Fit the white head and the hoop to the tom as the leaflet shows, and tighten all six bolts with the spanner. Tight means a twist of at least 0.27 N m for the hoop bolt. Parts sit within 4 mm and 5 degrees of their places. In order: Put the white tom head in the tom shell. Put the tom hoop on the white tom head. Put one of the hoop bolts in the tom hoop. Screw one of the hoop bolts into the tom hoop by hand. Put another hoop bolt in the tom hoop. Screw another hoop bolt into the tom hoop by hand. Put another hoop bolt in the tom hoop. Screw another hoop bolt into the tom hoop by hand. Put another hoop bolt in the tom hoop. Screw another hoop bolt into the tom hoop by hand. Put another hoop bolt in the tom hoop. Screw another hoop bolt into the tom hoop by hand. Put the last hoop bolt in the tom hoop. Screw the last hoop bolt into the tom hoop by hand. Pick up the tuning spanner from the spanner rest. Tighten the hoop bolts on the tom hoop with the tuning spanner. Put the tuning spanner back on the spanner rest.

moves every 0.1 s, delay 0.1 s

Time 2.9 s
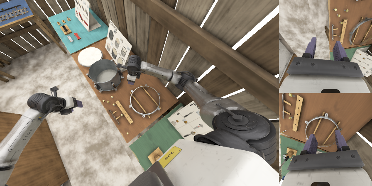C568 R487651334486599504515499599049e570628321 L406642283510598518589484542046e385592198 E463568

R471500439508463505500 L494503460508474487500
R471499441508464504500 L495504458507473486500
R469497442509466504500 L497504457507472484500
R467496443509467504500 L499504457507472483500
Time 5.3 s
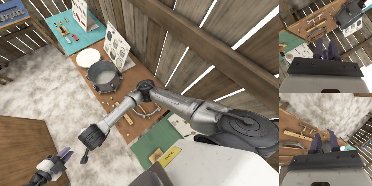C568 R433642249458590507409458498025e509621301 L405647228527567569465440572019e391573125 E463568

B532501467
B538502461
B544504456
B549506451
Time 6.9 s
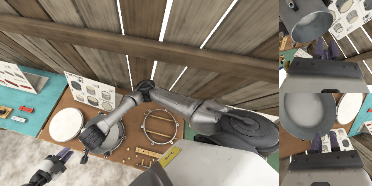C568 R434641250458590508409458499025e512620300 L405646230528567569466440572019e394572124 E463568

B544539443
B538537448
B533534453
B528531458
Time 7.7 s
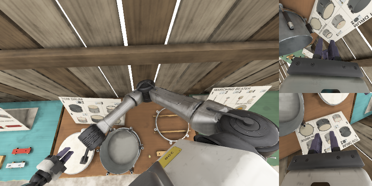C569 R436642249458590508409458499025e513621300 L407646228527567569466440572019e393573125 E463568

B506509488
hold
hold
hold
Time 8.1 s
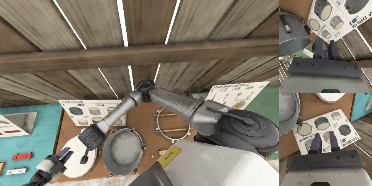C567 R436642249458590507409458497025e511621302 L408647228526567570464440571019e394573126 E463568

hold
hold
L497503495498496495500
L493506489496491490500
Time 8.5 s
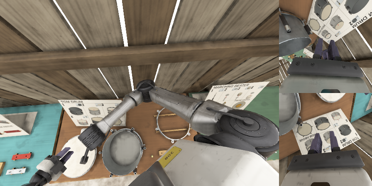C567 R436642249458590507409458497025e511621302 L408647228526567570463440571019e393573126 E463568

L489510483494486485500
L487513479493482480500
L484516473492478475500
L482518469490475471500
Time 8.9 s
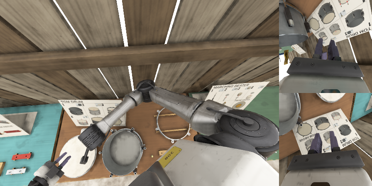C567 R436642249458590507409458497025e511621302 L402652220527567569434460564019e395571124 E463568

L482519468490472469500
L482521467491470468500
L483522466492470467500
L485523466493470467500
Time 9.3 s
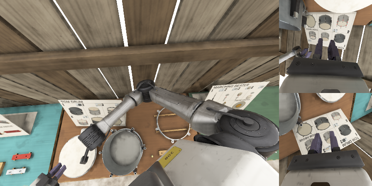C567 R436642249458590507409458497025e511621302 L394661205528563572405507531019e396568122 E463568

L488525467495469468500
L491526467498468469500
L495527466501468469500
L499529466505469468500
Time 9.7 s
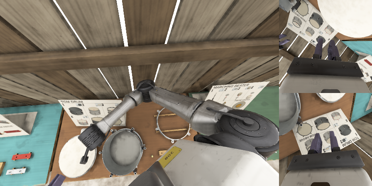C567 R436642249458590507409458497025e511621302 L389672191521555581416553486019e396571122 E463568

L504531468510471468500
L508532469515472469500
L511530472518475471500
L512528474519478474500
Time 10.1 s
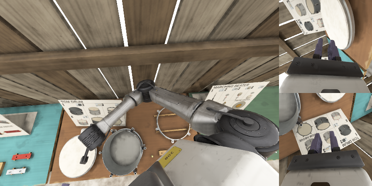C567 R436642249458590507409458497025e511621302 L391685176505533594461588471019e396585125 E463568

L512524479518482478500e514551510
L511520484516485483500
L507514489512489488500
L505509492508493492500
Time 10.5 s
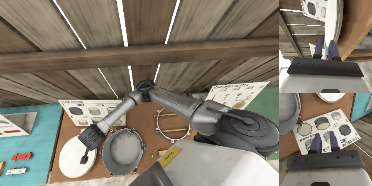C567 R436642249458591507409458497025e511621302 L396695167487510599495599490019e402607129 E463568

L502504496505497496500
hold
L500500501
hold
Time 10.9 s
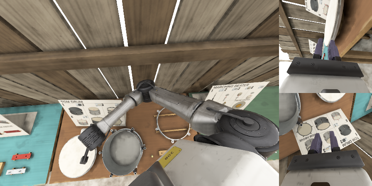C567 R436642249458590507409458497025e511621302 L397696165483504598501600496019e405613129 E463568

hold
hold
L497507507
L495515514
L495520519500499500500
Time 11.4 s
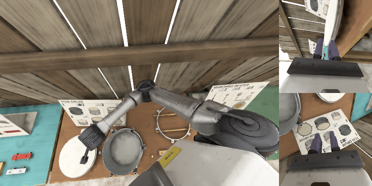C567 R436642249458590507409458497025e511621302 L396697167483505599500600495019e405613130 E463568

L495520519
L495514517
L496507515
L497503512499500499500
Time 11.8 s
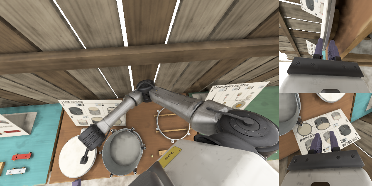C567 R436642249458591507409458497025e511621302 L394705175483504598500600496019e408621135 E463568

L498501511
L499500507
hold
hold
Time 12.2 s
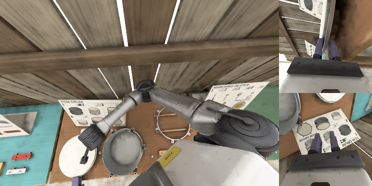C567 R436642249458590507409458497025e511621302 L393706179483505598501600495019e407621136 E463568

L500500499500500500481
hold
L500500500
hold
hold
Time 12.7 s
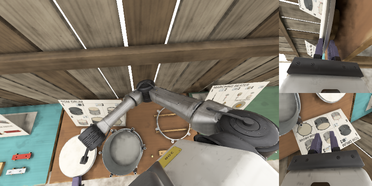C567 R436642249458590507409458497025e511621302 L393706179483505598501600495012e407621136 E463568

hold
hold
hold
L500494500
L500486500
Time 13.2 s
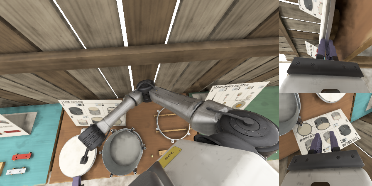C567 R436642249458590507409458497025e511621302 L393706179483505598501600495008e407621136 E463568

L499478500501500501500
L500473500503500501500e488477493
L501466499504500501500e488473491
L500459499504500501500e488466488
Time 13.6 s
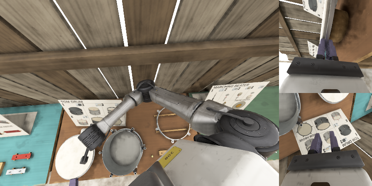C567 R436642249458590507409458497025e511621302 L393696179482504598501600496008e403613133 E463568

L499456499503501501500
L500456500504501500500
L503456500504501500500
L508459500504501501500
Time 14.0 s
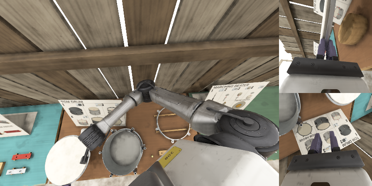C567 R436642249458590507409458497025e511621302 L393677179483500598500600500008e398597127 E463568

L523471503503502501500
L538484506502504500500
L546494507501505500500
L548499506501505500500
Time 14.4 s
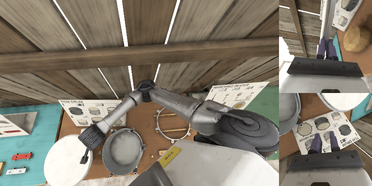C567 R436642249458590507409458497025e511621302 L405666181487497599500600503008e398587123 E463568

L549501506501505500500
L550502507501505500500
L549502507501505500500
L549502506501505500500
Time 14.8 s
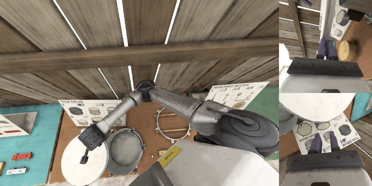C567 R436642249458590507409458497025e511621302 L427667183494497600500600503008e399592123 E463568

L548501506500505500500e505521505
L548501507500505500500
L548501508501505500500
L549501506501505500500
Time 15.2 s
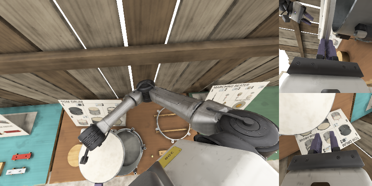C567 R436642249458590507409458497025e511621302 L448667186501497600500600503008e402601125 E463568

L546502505500504500500
L541501505500504500500
L531501504501503500500
L520500503501502500500
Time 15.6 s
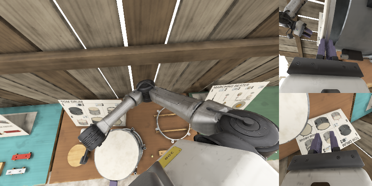C567 R436642249458591507409458497025e511621302 L467668189507497600500600503008e407611126 E463568

L510500501
hold
hold
hold
L499501501498500500500
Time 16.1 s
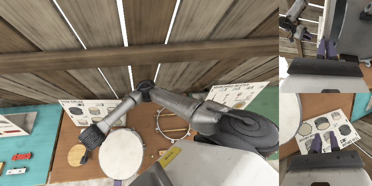C567 R436642249458590507409458497025e511621302 L471668189508497600500600503008e409614126 E463568

L498503501495500500500
L498505501494500500500
L498506501495500500500
L499506501496501500500
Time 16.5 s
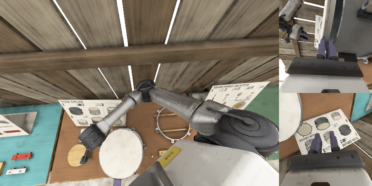C567 R436642249458590507409458497025e511621302 L470670189508504600500600496008e408613126 E463568

L499507501498500500500
L499507500499500500500
L500507500
L500504498
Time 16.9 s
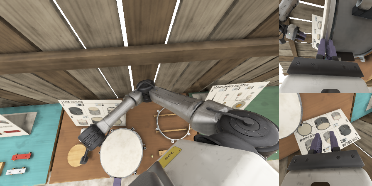C567 R436642249458590507409458497025e511621302 L469673189509508599500600492008e408613126 E463568

L500502497
L500503497501500500500
L500505499503500500500
L501506500
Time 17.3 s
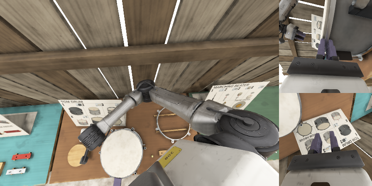C567 R436642249458590507409458497025e511621302 L469674188509507599500600493008e409614126 E463568

L500507500503500500500
L500507500503500500500
L500507501502500500514e502508506
L500504501501500500507
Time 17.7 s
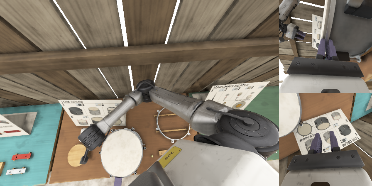C567 R436642249458590507409458497025e511621302 L470677189509503600500600497008e410617127 E463568

hold
L500500500
hold
hold
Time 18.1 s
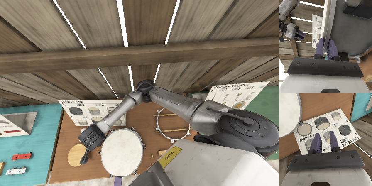C567 R436642249458590507409458497025e511621302 L470678189509502600500600498015e410619128 E463568

hold
hold
L499500491
L498499483
L494499480500503500500
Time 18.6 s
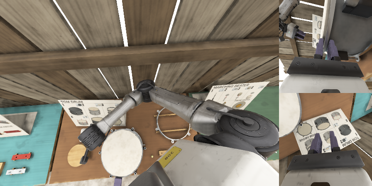C567 R436642249458590507409458497025e511621302 L469678186509502600500600498015e410618128 E463568

L489499482499507501511
L478497487498513502500
L469495491497519503500
L458492493497526504500
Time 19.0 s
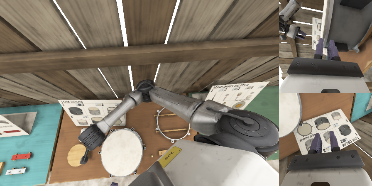C567 R436642249458590507409458497025e511621302 L462677180523505597497600496020e406611126 E463568

L451490492496531505500
L447487496497535509500
L447485502499539513500
L450483511502540518500
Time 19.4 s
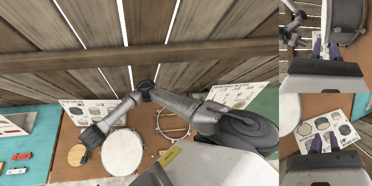C567 R436642249458590507409458497025e511621302 L442672177564514575484599496026e396589126 E463568

L454482519505540523500
L461480527509539525500
L464479533511538526500
L467479537513537527500
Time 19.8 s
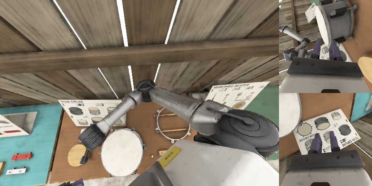C567 R436642249458590507409458497025e511621302 L422663187588536531456587523026e393579127 E463568

L468479540514536527500
L470480540514534525500
L473481537514530523500e488502525
L478484532512525519500e489498523
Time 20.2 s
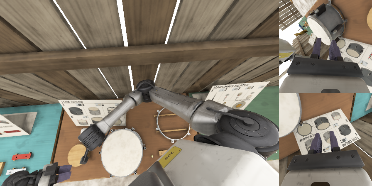C567 R436642249458590507409458497025e511621302 L409654204575566498450558564026e389579135 E463568

L482487527509520515500e491500521
L487491519506514511500
L492494512504509507500
L496497506502505504500
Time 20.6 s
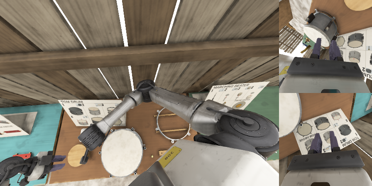C567 R436642249458590507409458497025e511621302 L402649214557581489460539583026e385579143 E463568

hold
hold
hold
hold
B498496497
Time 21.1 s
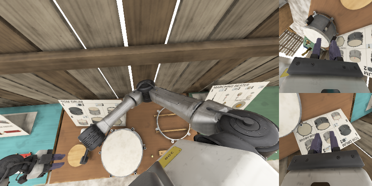C567 R436642249458590507409458497025e511621302 L401649215555583489461537584026e385579145 E463568

B492487488
B484475476
B477464465
B474455458
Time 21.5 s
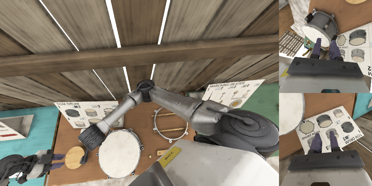C569 R439642249458590508409458500025e516620300 L404648216555583487463538585026e386579146 E463568

B473450455
B474450455
B479455459
B485464468
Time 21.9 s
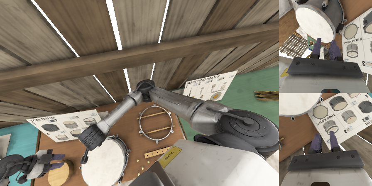C568 R440642252458591507409458498025e516620304 L405648218555582488462538585026e388579148 E463568

B491477479
B497490491
hold
hold
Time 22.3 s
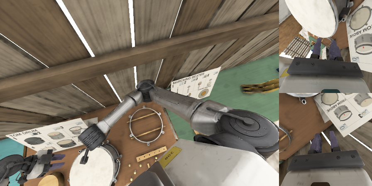C568 R437642247458591507409458497025e511621300 L402649213556582489461538584026e386579142 E463568

hold
hold
hold
hold
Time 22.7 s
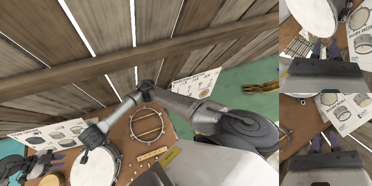C568 R435642248458590507409458497025e510621302 L401649214555582489461538584026e385579144 E463568

R504509502497497499500 L508502504500503500500
R509520504494494499500 L518504508500506500500
R516532508492492498500 L529507513501510501500
R520540509490489498500 L535509516501513501500
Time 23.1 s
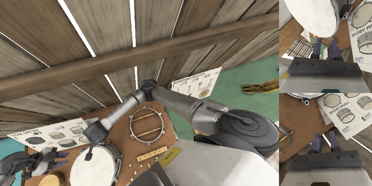C568 R438648250459591499409459494025e514623303 L406650217554583486466537586026e384580146 E463568

R526547511488486497500 L543511520501515501500
R532550513487485496500e546515513 L549512522501517501500
R539549515489485495500e546512513 L551512522502518501500
R544546517492485495500e544506514 L551512523502518501500
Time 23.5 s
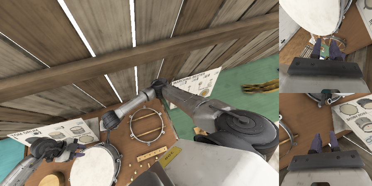C568 R450669255467591475409462482025e531629309 L425655225548584475487535593026e382587159 E463568

R549539519496485495500e542500515 L552512523501518501500
R553533521499485495500 L552513523502519501500
R557526522502486495500 L552516521503519502500e513522560
R559520523506488496500 L552520518505519503500
